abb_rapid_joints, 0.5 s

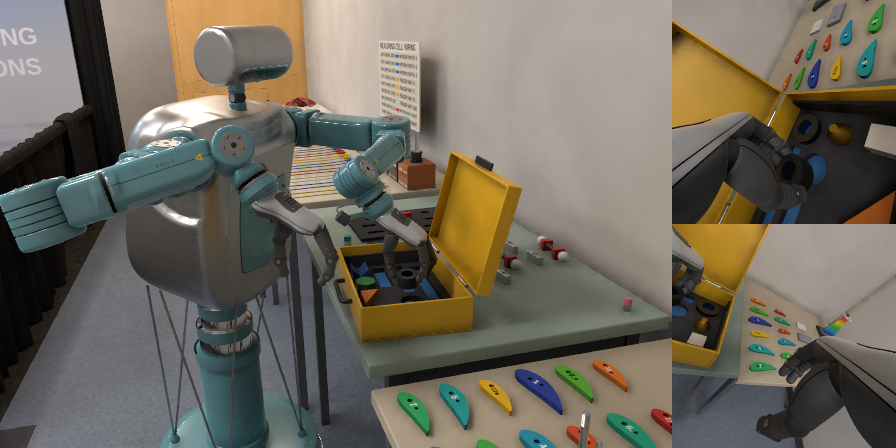R joints 96 90 -68 139 74 -76 51, 427 -336 981, 0 0 -100, 100 0 0, 58, tips 15 10 125, 21 83 125, 4 82 125. L joints 101 -2 -96 90 52 -94 94, 517 -66 875, -1 10 -99, -100 -6 1, 36, tips 14 -19 124, 21 -70 126, 4 -69 125. Torso joints 212. Base. Camera 822 -1072 1347, -39 86 -33, 92 40 -5
T_ROB_R: MoveAbsJ [96.4,89.8,-67.8,138.6,74.1,-76.2,50.6], vmax, fine, tool0;
T_ROB_R: g_MoveTo 57.7;
T_ROB_R: Set_thumb [15.2,10.1,124.6];
T_ROB_R: Set_index [21.1,83.0,125.4];
T_ROB_R: Set_middle [4.0,82.5,125.4];
T_ROB_L: MoveAbsJ [100.7,-2.0,-95.5,90.0,52.5,-93.6,94.1], vmax, fine, tool0;
T_ROB_L: g_MoveTo 35.9;
T_ROB_L: Set_thumb [14.4,-18.7,124.3];
T_ROB_L: Set_index [21.1,-70.1,125.5];
T_ROB_L: Set_middle [3.9,-69.1,125.2];
Set_torso [212.4];
Set_base [0.0,0.0,0.0];

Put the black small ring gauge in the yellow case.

T_ROB_R: MoveAbsJ [96.5,89.9,-67.7,138.6,74.3,-76.2,50.5], vmax, fine, tool0;
T_ROB_R: g_MoveTo 57.5;
T_ROB_R: Set_thumb [14.7,9.7,124.6];
T_ROB_R: Set_index [21.1,82.5,125.4];
T_ROB_R: Set_middle [4.1,82.7,125.5];
T_ROB_L: MoveAbsJ [96.1,-3.0,-93.6,86.6,47.0,-92.6,90.0], vmax, fine, tool0;
T_ROB_L: g_MoveTo 21.0;
T_ROB_L: Set_thumb [15.9,-40.3,119.5];
T_ROB_L: Set_index [20.7,-55.2,121.6];
T_ROB_L: Set_middle [4.2,-62.8,123.1];
Set_base [0.0,-0.3,0.0];
